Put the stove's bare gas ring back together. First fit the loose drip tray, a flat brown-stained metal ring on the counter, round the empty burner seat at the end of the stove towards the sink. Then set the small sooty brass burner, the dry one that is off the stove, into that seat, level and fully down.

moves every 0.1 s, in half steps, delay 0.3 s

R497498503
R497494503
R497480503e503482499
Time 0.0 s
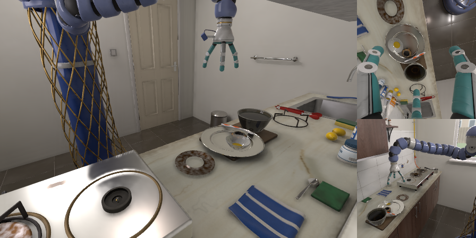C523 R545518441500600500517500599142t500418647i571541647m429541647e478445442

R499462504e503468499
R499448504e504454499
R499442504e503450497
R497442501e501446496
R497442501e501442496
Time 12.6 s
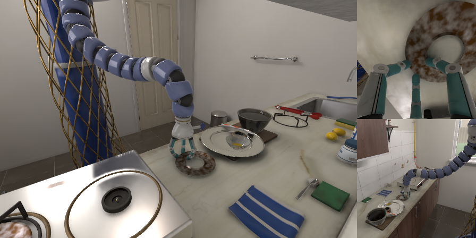C523 R502604399498600500488499401036t500477645i527515647m478511645e454522443

R498452499t500505499i487493495m509498497
R495452496t500505498
R494458493t500506498i486493495m509497497
R494470493t500507497i484492494m510497496
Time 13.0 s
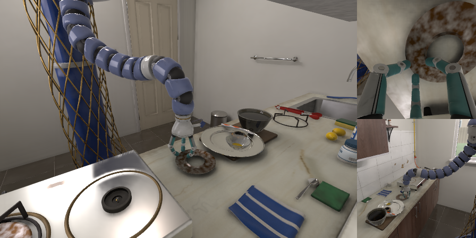C523 R502600399499600500488499401035t500477645i527515647m479509645e454521444

Rt500505498i487493495m508498497
hold
hold
hold
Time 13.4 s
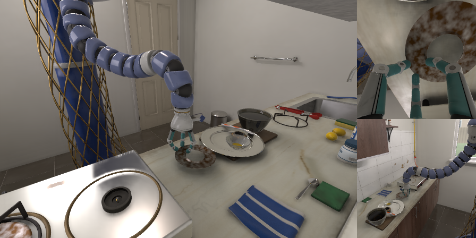C523 R501594398499600500488499401035t500477645i527515647m479509645e455519445

R498488499
R494476498
R490460492
R487446489
R483428483500504500500
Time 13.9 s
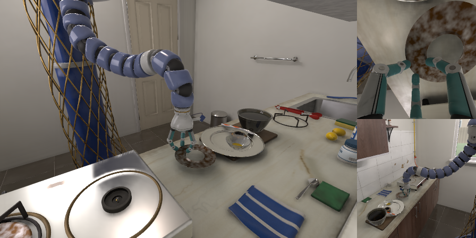C523 R501594398498600500488499401035t500477645i527515647m479509645e455518445

R477412475502506501500t500506498i485492494m510497496
R470400461501510503500t500508497i483491493m511496495
R460400453503512503500t500509496i482490492m513495494
R448410438503516503500
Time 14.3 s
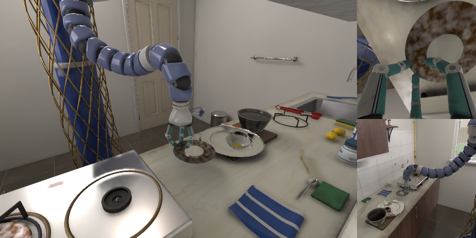C523 R500586396499600500488500401035t500477645i527515647m479509645e456515445

R438426426503518503500e467424428
R427448414503520503500e455436413
R423464403504520501500t500507497i484492493m510497496e443454400
R418476398504522501500t500508497i482491492m511496495e436468389
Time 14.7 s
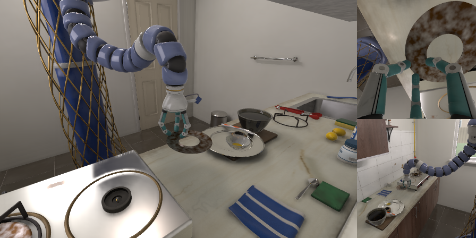C523 R494570388499600501482500402034t500478645i527515647m480509645e456507440

R419488400504522501500t500504499i487493495m507498498e436482389
R419496402504522501500e434488390
R420498405504520501500
R421496403504520501500t500505498m508499497
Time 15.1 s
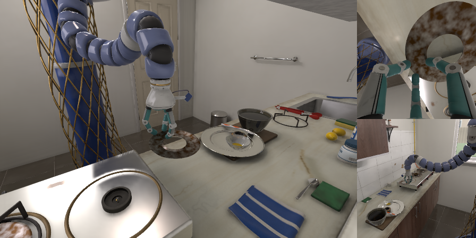C523 R483564373497600503471502404034t500478645i527515647m480509645e448499426

R420496405504520501500t500506497i485492494m509498496
R426504411504518501500t500505499i493496498m506498498e420468392
R433508420501516503500t500505499i494497499m505497499e419452396
R450512443502514501500t500497504i504502505m496502505e430456417
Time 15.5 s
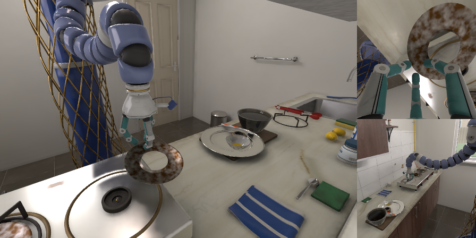C523 R469564356496600506459504409023t500480644i519511644m484508643e438497408

Rt500497504i504502505m496502505e458474453
R489502494t500499503i502502504m497502504
Rt500503501i498499501m502499502
R497496501498500499500t500505500i496498500
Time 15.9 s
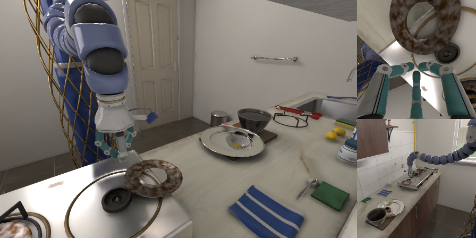C523 R458565342494600508450504413012t500485644i512507643m489506642e425490391

Rt500505500i495497500m504497500
Rt500505500i496497500m505497500
Rt500505500i495497500m505497500
R499496504t500505500i495497500m505497500
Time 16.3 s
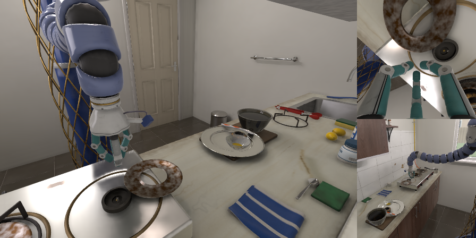C523 R457566341495600509449505414015t500485647i514508647m487508647e423489389

Rt500505500i495497500m506497500
R499498504500498500500t500491500i507504500m492505500
R501500503500490500500t500481500i518511499m482510499e487476483
R505502504497480501500t500471500i524514499m474515499e482456474
